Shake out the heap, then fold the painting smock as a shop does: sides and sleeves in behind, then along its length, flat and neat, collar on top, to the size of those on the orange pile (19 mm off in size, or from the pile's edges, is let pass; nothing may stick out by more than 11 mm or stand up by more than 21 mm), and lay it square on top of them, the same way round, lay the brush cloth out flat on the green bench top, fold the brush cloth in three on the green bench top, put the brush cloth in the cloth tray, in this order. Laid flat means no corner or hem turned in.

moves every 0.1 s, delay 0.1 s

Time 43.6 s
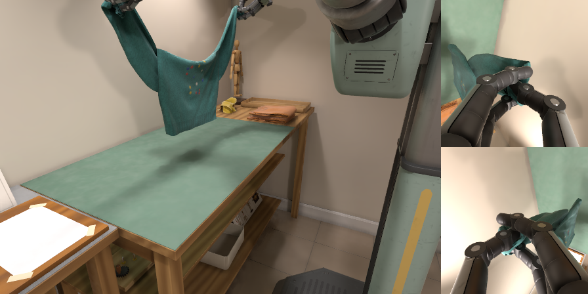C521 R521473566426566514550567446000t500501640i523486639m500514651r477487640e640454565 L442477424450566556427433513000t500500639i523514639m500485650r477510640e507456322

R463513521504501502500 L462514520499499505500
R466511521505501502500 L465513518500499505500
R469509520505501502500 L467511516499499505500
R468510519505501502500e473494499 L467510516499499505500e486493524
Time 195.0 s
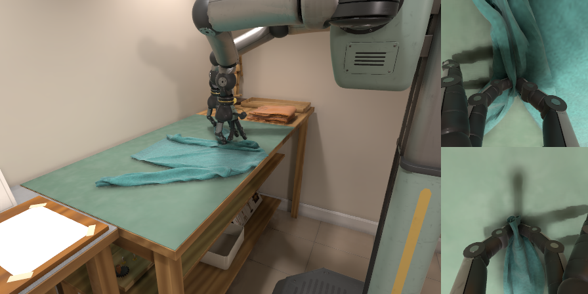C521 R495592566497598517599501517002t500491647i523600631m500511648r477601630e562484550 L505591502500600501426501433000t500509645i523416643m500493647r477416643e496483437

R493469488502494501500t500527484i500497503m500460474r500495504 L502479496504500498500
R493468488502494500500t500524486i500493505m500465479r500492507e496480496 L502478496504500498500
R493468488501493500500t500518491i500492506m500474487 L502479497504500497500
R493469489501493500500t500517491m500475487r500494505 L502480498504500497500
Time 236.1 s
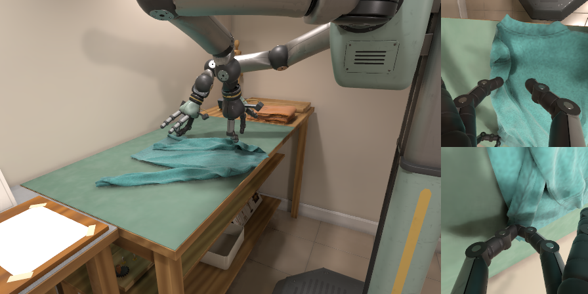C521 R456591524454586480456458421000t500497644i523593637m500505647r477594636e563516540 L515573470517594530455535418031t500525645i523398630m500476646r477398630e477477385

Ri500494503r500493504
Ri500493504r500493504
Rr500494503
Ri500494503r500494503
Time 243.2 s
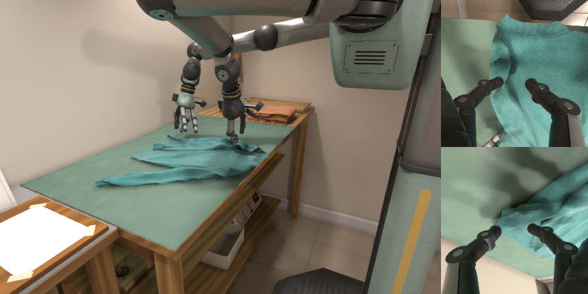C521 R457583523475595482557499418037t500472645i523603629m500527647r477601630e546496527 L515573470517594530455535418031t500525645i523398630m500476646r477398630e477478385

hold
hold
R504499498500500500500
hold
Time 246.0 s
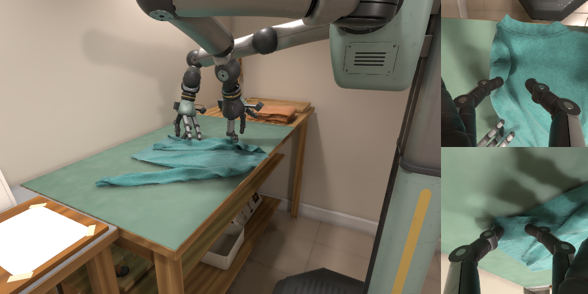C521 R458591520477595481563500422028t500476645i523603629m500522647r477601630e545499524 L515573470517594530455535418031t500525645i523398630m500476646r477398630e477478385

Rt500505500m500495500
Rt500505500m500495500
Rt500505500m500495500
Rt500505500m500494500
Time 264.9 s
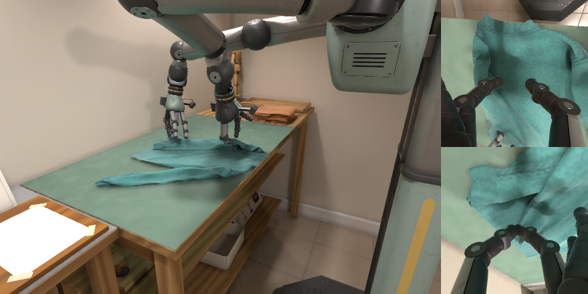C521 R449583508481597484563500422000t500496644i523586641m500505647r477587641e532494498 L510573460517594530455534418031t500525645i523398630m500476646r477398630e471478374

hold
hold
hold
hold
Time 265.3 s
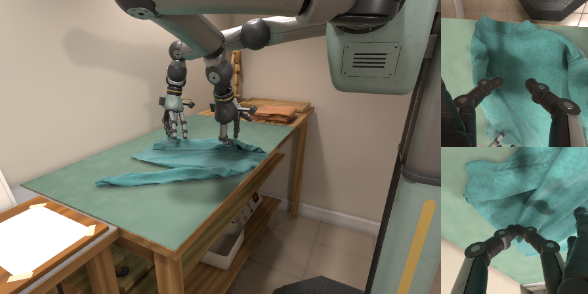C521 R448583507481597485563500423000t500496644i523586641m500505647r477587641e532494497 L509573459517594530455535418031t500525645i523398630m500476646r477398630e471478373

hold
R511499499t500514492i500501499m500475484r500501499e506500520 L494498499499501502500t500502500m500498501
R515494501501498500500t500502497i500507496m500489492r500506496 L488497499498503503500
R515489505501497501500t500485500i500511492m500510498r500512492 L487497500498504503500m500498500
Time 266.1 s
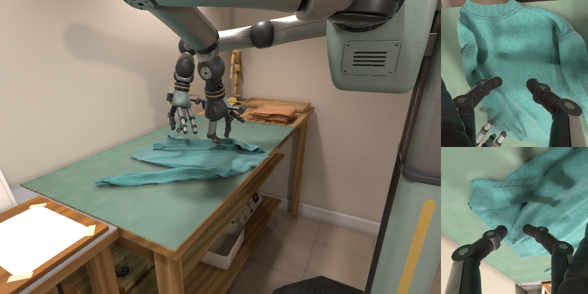C521 R455579509480597486566503425021t500480644i523599632m500519646r477600632e541494519 L501572458512596526447528420034t500527645i523398630m500474647r477398630e471474374

R530485505502495501500 L465495500495508509500
R531485505502495501500 L465496500495508509500
R530484505502495501500e522489526 L465495499495508509500e503487512
R530484505503495501500e522483524 L465494497495508509500
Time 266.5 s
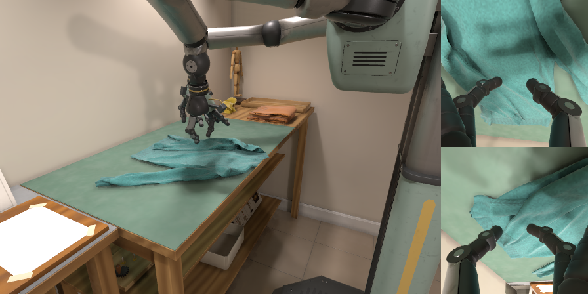C521 R468573511480597489571507430035t500473645i523603629m500525646r477602629e553493534 L485571458503598518435515425035t500527645i523398630m500474646r477398630e472469378

R530484505503496500500e520482519 L465493498495508509500
R530485500502496500500e520482517 L464494500496509508500
R526491485499495500500 L466500504499509505500
R524496472496495499500 L468504507502509503500
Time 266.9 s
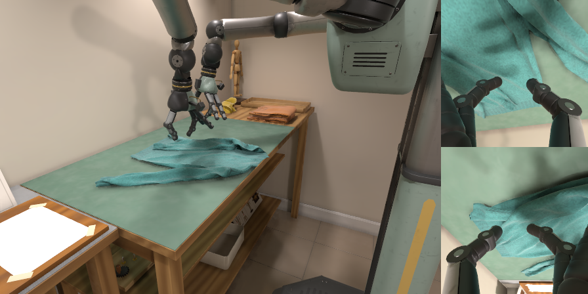C521 R482566512479597492576511436035t500473645i523603629m500526646r477602629e563485544 L467569458492599511424501435035t500527645i523398630m500474646r477398630e473464383

R522496466495495500500 L467506509503509502500
R522498467496495500500 L468508509502509502500
R522498467496496499500 L469506510502509502500e501505512
R522498467496496499500 L469505511503509502500
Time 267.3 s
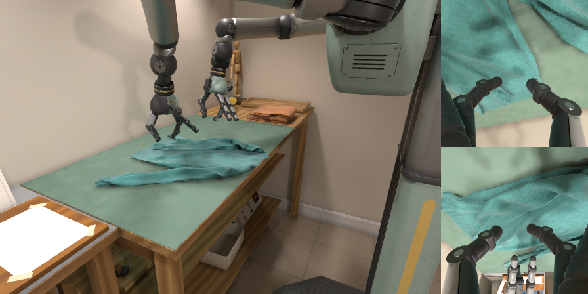C521 R492565498480597484580507441035t500473645i523603629m500526646r477602629e567486547 L453572462491598516415501447035t500527645i523398630m500474646r477398630e473467385

R520498467496495500500 L468505511503509502500
R520498467495495500500 L468506509503509501500
R520498467495496500500e499503499 L470506511503510501500
R521498467496496500500 L470505511503509502500
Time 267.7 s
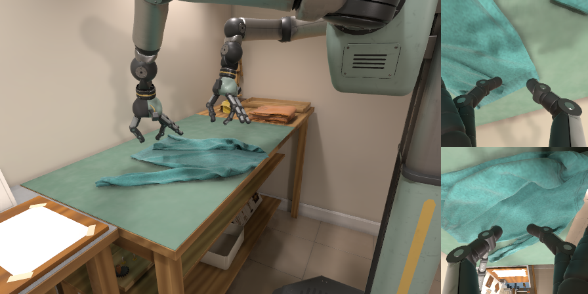C521 R500565483481595477584504446035t500473645i523603629m500526646r477602629e568489547 L438575467493598521409502459035t500527645i523398630m500474646r477398630e474470390

R521497466496495500500 L469505511503509502500
R518497471496496499500 L474504509502508502500
R510498485 L487502505e504514515
R504499496499499500500 L497500501501501501500
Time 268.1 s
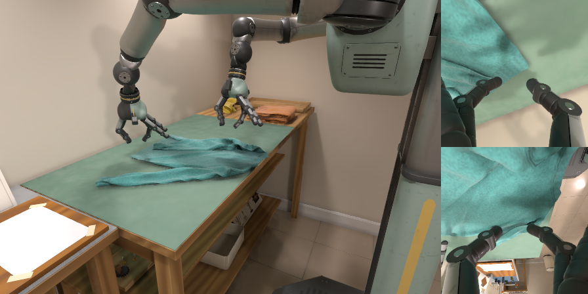C521 R508564470483594471587500451035t500473645i523603629m500526646r477602629e567490547 L426577472493597524404501472035t500527645i523398630m500474646r477398630e476476399

hold
hold
hold
hold
R499500500
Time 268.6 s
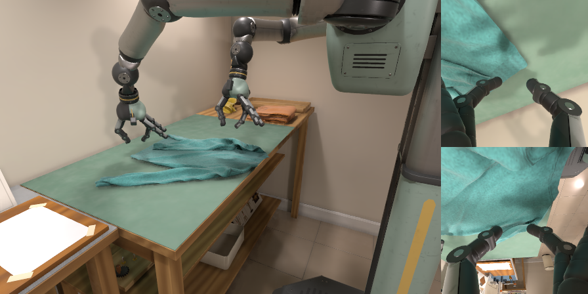C521 R509564470483594470587500451035t500473645i523603629m500526646r477602629e567490547 L426577472493597525404501472035t500527645i523398630m500474646r477398630e476477399

R498500500 L501498498
R499500499
hold
hold
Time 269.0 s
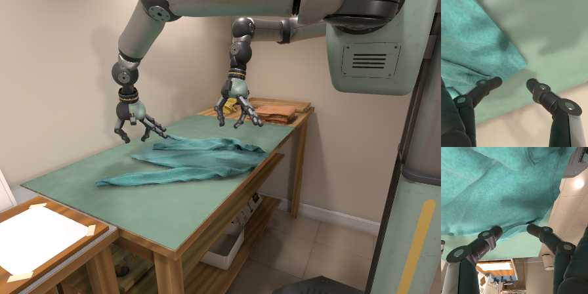C521 R508564470483594470587500452035t500473645i523603629m500526646r477602629e567491546 L425577472493597525404500472035t500527645i523398630m500474646r477398630e475477399

hold
L501503499499507500500t500499500
L500506498499514500500t500496499m500505499r500500499
L500508498499517500500t500498500m500501500r500499499e505514514
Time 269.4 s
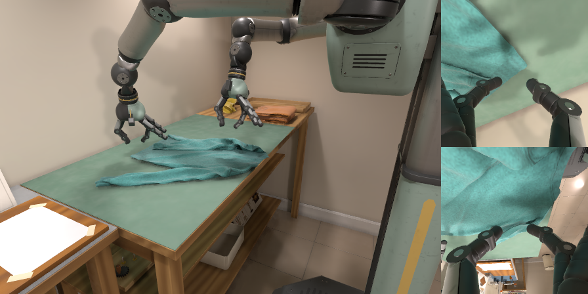C521 R508564470483594470587500451035t500473645i523603629m500526646r477602629e567491546 L425578472495597525402500479034t500527645i523398630m500474646r477399630e476478400

L500508498499517500500t500497499m500503499
L501509498498517500500t500501500m500500501
L501508498498517501500t500501500r500496497e508517518
L502508499499517501500
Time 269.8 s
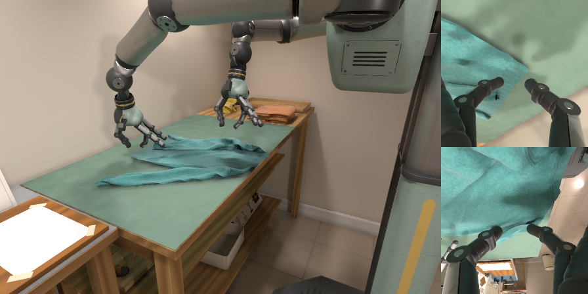C521 R508564470483594470587500451035t500473645i523603629m500526646r477602629e567490546 L425582471501597523400500505030t500524645i523398630m500477646r477400631e478482405

L501508498499516500500r500498498
L500506498499516500500
L502508499499515500500
L502508499499509500500
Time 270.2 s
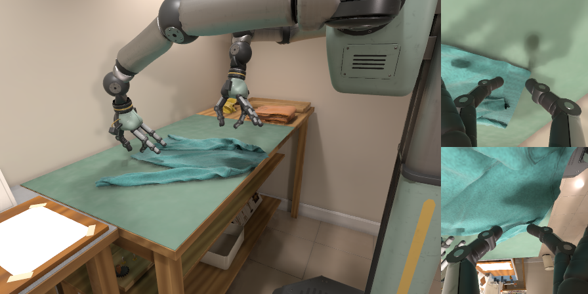C521 R508564470483594470587500451035t500473645i523603629m500526646r477602629e567491546 L425586471507598520405501530031t500525645i523398630m500476647r477397629e481488411

L503509498
L502510498500500501500
L502510498
L501506499
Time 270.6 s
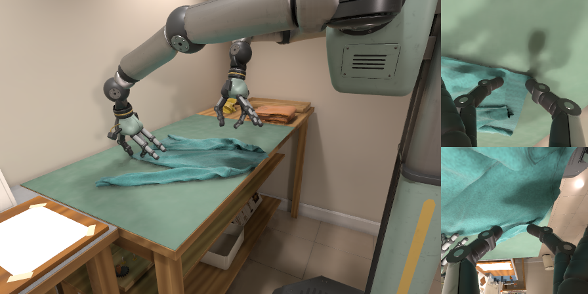C521 R508564470483594470587500451035t500473645i523603629m500526646r477602629e567491546 L425591471508598519406501535031t500525645i523398630m500476647r477397629e484493415

hold
L503499498500500500500
hold
Lt500499500m500502500
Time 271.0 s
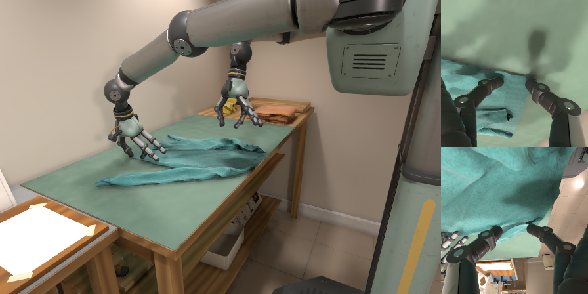C521 R508564470483594470587500451035t500473645i523603629m500526646r477602629e567491546 L425592471508598519406501535031t500525645i523398630m500477647r477397629e485495416

Lt500495500m500506500
hold
Lm500506500
Lt500495500m500506500
Lm500506499
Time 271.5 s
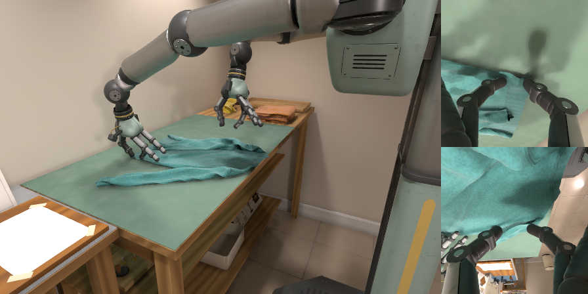C521 R508564470483594470587500451035t500473645i523603629m500526646r477602629e567491546 L425592471508598519406501535022t500521645i523398630m500482647r477397629e485495416

Lt500495500m500506499
Lt500495500m500506500
Lm500505500
L502499498t500495500m500505500
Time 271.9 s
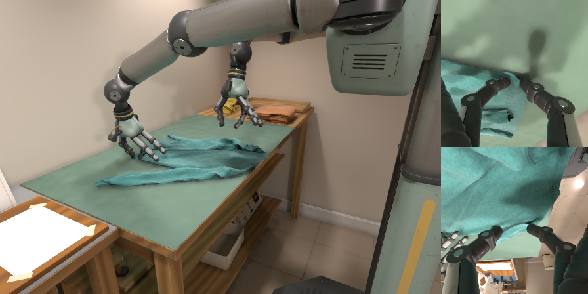C521 R508564470483594470587500451035t500473645i523603629m500526646r477602629e567491546 L425592471508598519406501535011t500516645i523398630m500487647r477397629e485495416

Lt500495500m500506500
Lm500506500
Lt500495500m500506500
Lt500495500m500507499
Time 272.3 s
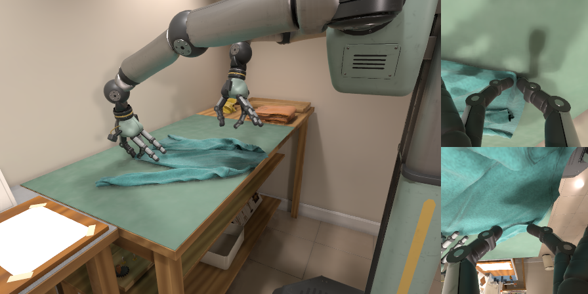C521 R508564470483594470587500451035t500473645i523603629m500526646r477602629e567491546 L425592471508598519406501535002t500512645i523398630m500492647r477397629e485495416

Lt500495500m500503499
hold
Lt500487494i500501501m500520490r500503502
Lt500478487i500504503m500536477r500506505
Lt500470480i500507506m500546465r500506505
Li500507505r500506505
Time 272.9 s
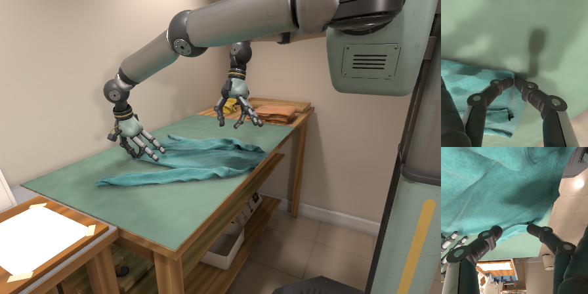C521 R508564470483594470587500451035t500473645i523603629m500526646r477602629e567491546 L424591471508598519406500535000t500510646i523399631m500492648r477400631e485495416

Lt500470481i500506505m500545466r500506505
Li500506505r500507505
Li500507504r500507504
Li500505504r500507504
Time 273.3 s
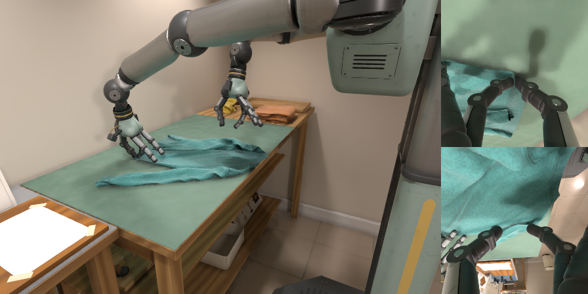C521 R508564470483594470587500451035t500473645i523603629m500526646r477602629e567491546 L424591471508598519406500535000t500510646i523406636m500492648r477406636e485495416

Li500505503r500507504
L503498499500500501500i500506503r500507504
L503494500500501502500i500504502r500507504
L503490501500501502500i500504502r500507503
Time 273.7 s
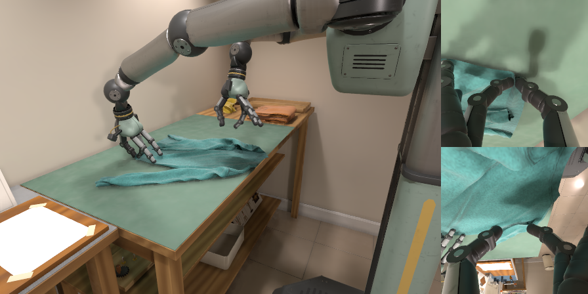C521 R508564470483594470587500451035t500473645i523603629m500526646r477602629e567491546 L425591471508598519406500535000t500510646i523412641m500492648r477414641e484495416

L504487502500501502500i500504502e500492502
L505487502500501503500
L505487502500501503500i500504502e500494501
L503489500i500503501
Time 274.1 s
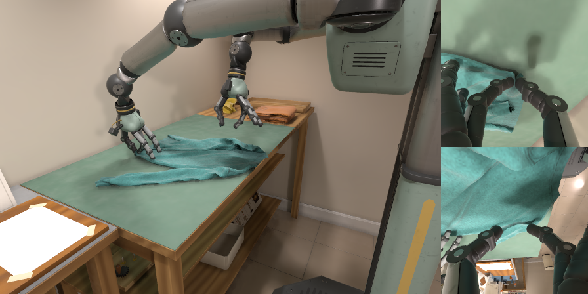C521 R508564470483594470587500451035t500473645i523603629m500526646r477602629e567490546 L425587473504598519407497537000t500510646i523419644m500492648r477422645e483489414

hold
Li500502501
hold
hold
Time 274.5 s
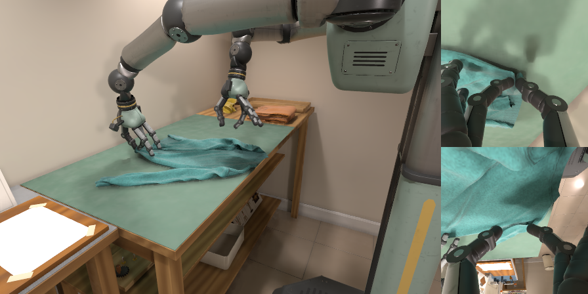C521 R508564470483594470587500451035t500473645i523603629m500526646r477602629e567490546 L425584473503598519407496537000t500510646i523422645m500492648r477422645e482487414

hold
L503499498500500501500
hold
L503498498
L503498498
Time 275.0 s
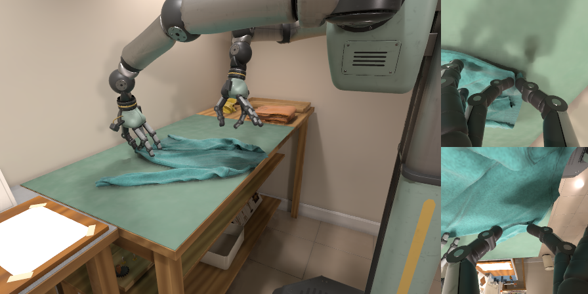C521 R508564470483594470587500451035t500473645i523603629m500526646r477602629e567490546 L426584473502598519407495537000t500510646i523422645m500492648r477422645e482487413

hold
hold
hold
L504496503498501503500
L507492507495502505500
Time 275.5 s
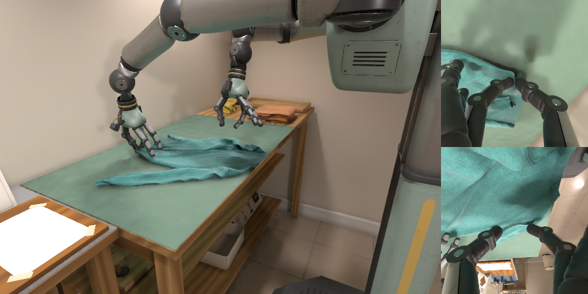C521 R508564470483594470587500451035t500473645i523603629m500526646r477602629e567490546 L426584473502598519407495537000t500510646i523422646m500492648r477422645e482486413

R501499500 L509490509494502506500e508498516
L509491509495502507500
L508492508495502507500e509500515
L507491508495502507500
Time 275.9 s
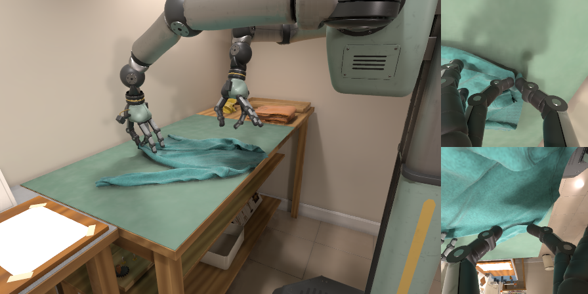C521 R508564470483594470587500451035t500473645i523603629m500526646r477602629e567491546 L429581477494599511409490541000t500510646i523422646m500493647r477422645e484484416

L510495511495502506500
L510497514495502506500
L511498514495502506500
L511500513496503506500
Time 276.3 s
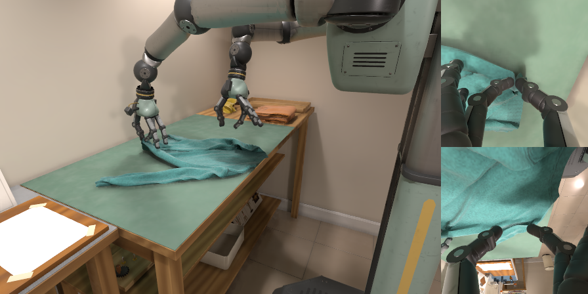C521 R508564470483594470587500451035t500473645i523603629m500526646r477602629e567490546 L431579482485599504412485545000t500510646i523422646m500493647r477422645e489483424

L510500513496503506500
L510501511496502506500e524518524
L510502511496502505500e526521523
L510505510497502504500
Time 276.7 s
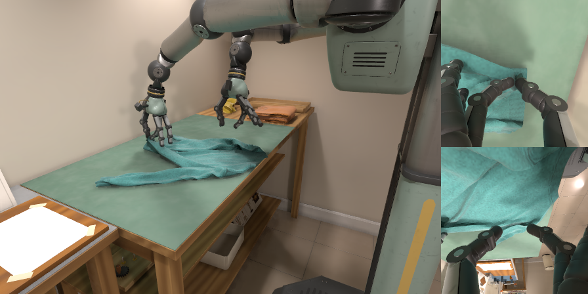C521 R508564470483594470587500451035t500473645i523603629m500526646r477602629e567490546 L435579489476597498415480549000t500510646i523422646m500493647r477422645e497487433

L509505508498502503500e518514514
L506502503499501502500
Le509511505
hold
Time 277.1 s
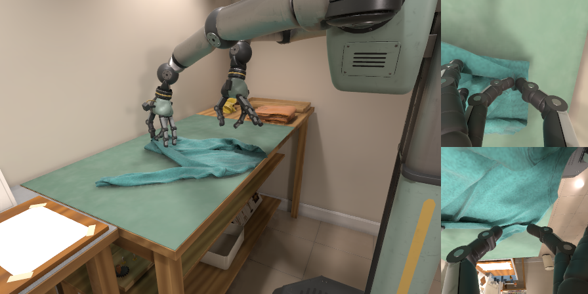C521 R508564471483594470587500451035t500473645i523603629m500526646r477602629e567490546 L438582493472596495417478552000t500510646i523422646m500493647r477422645e504492439

hold
hold
L502499497
L502499497501499500500
L502501498504495498500e494499496
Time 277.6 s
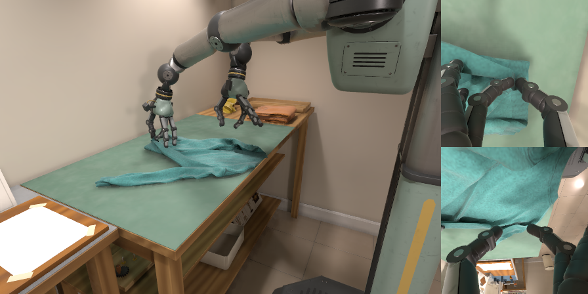C521 R508564470483594470587500451035t500473645i523603629m500526646r477602629e567490546 L438582493472596495417478552000t500510646i523422646m500493647r477422645e506494439

L501503498508491495500e488496492
L501503499510490493500
L501503498510490493500
L502505498509490493500e488504489
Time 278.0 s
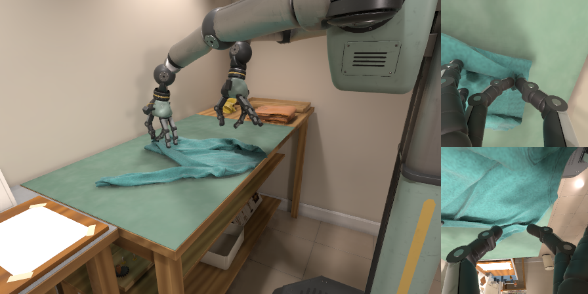C521 R508564470483594470587500451035t500473645i523603629m500526646r477602629e567490546 L438583494478598502411479540000t500510646i523422646m500493647r477422645e502492436

L502504499509489493500
L502504499510489494500
L501503499510490494500
L501502498
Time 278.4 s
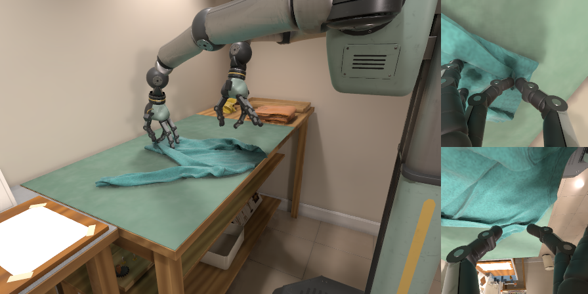C521 R508564470483594470587500451035t500473645i523603629m500526646r477602629e567491546 L438586495487598513404484522000t500510646i523422646m500493647r477422645e495492430

L502500498502499499500
hold
hold
Lt500471481i500500499m500544467
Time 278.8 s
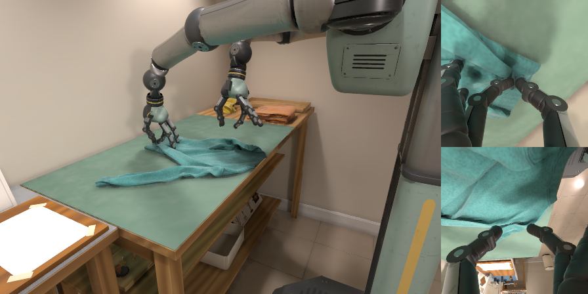C521 R508564470483594470587500451035t500473645i523603629m500526646r477602629e567491546 L438586495490598518402487517000t500510646i523422646m500493647r477422645e492492427

Lt500479487i500493496m500533478r500493497
Lt500497496i500484491m500508493r500486493
Lt500510499i500477486m500489499r500482489
Lt500512500i500483489m500486500
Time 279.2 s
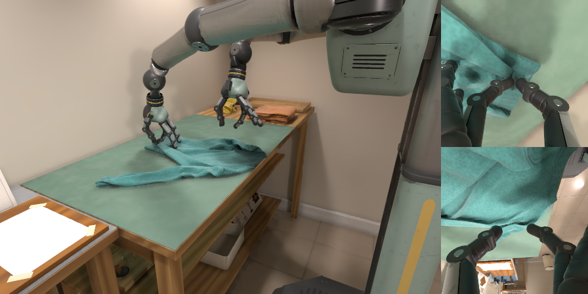C521 R508564470483594470587500451035t500473645i523603629m500526646r477602629e567491546 L438586495490598518402487517001t500511644i523413640m500492646r477413641e493492427

Lt500514501i500489491m500484501r500488491
Lt500508501m500492501r500491493
Lt500503500m500498500r500495496
Li500496496r500497498
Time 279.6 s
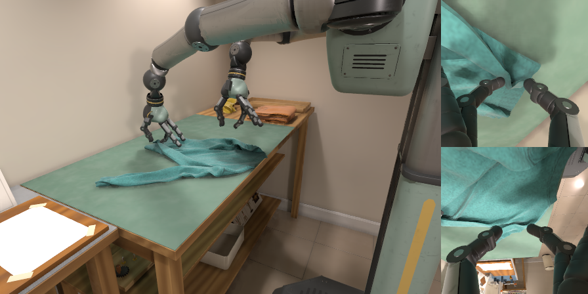C521 R508564470483594470587500451035t500473645i523603629m500526646r477602629e567491546 L438586495490598518402487517027t500523645i523401632m500478647r477399630e493493428

Lt500499500i500496496
hold
hold
hold
Li500496496
hold
hold
Li500496496
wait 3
Li500496496
hold
L502499496
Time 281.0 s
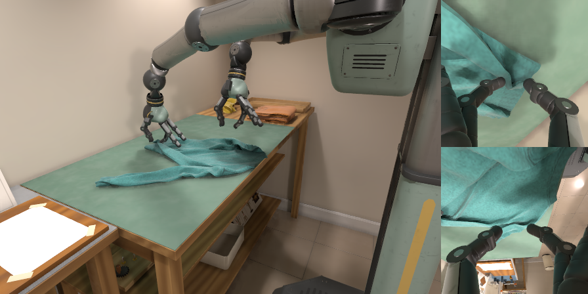C521 R508564470483594470587500451035t500473645i523603629m500526646r477602629e567491546 L438586495490598518402487517025t500522645i523402633m500479647r477397629e493493428

hold
Li500496496
hold
hold
L503492496501498500500
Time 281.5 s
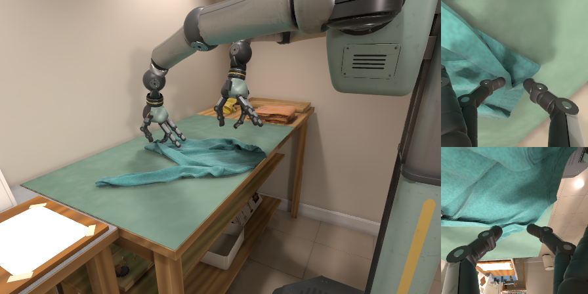C521 R508564470483594470587500451035t500473645i523603629m500526646r477602629e567491546 L438587495490598518402487517025t500522645i523402634m500479647r477397629e492492427

L504485494503497500500i500496496
L503482493504498500500
L503482492503498500500
L500481483501496499500
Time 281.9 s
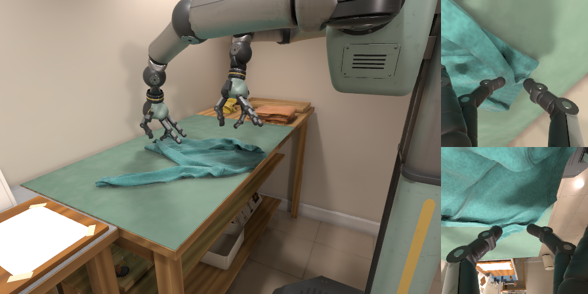C521 R508564470483594470587500451035t500473645i523603629m500526646r477602629e567491546 L439582494489597520402486514025t500522645i523403634m500479647r477397629e485487419

L496481472500495497500i500496497
L493481466500495496500
L494484465499495495500
L494483466499494495500i500496496
